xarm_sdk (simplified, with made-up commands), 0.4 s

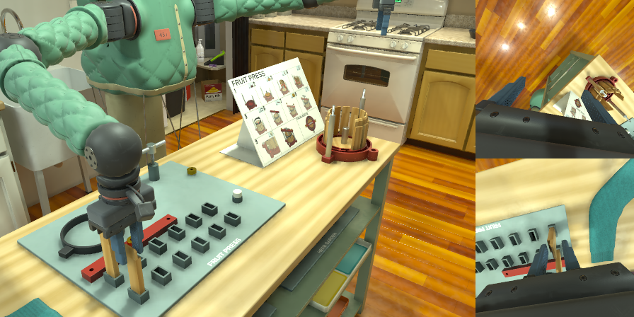R 874 -773 129, 0 0 -100, 6 -100 0, 28. L 810 490 363, 0 0 -100, 51 -86 0, 110. Base. Camera 1396 -1097 615, -57 69 -45, 77 63 0
right.set_servo_cartesian([874.0, -772.7, 129.0, 180.0, 0.2, 3.3])
right.set_gripper_position(215)
left.set_servo_cartesian([810.0, 489.7, 363.5, -179.8, -0.1, 30.4])
left.set_gripper_position(850)
base.move(0.0, 0.0, 0.0)

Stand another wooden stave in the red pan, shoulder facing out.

right.set_servo_cartesian([874.3, -770.8, 129.6, 180.0, 0.2, 3.3])
left.set_servo_cartesian([809.6, 489.7, 363.7, -179.8, -0.1, 30.4])
